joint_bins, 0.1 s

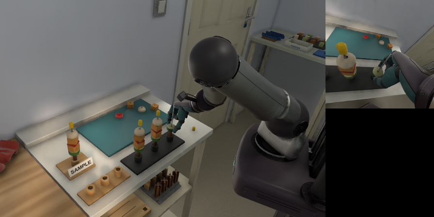R joints -48 56 -69 143 -43 -47 105, 415 -73 80, 21 23 -95, 75 -66 0, 21, tips 14 22 124, 15 71 126, 6 45 65, -10 42 58, -22 41 52. Torso joints 680. Camera 158 738 710, 29 -78 -55, -91 -40 9

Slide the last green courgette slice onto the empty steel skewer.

128 128 128 128 128 128 128 72 128 126 128 128 130 128 128 128 128 128 128 128 128 128 128 128
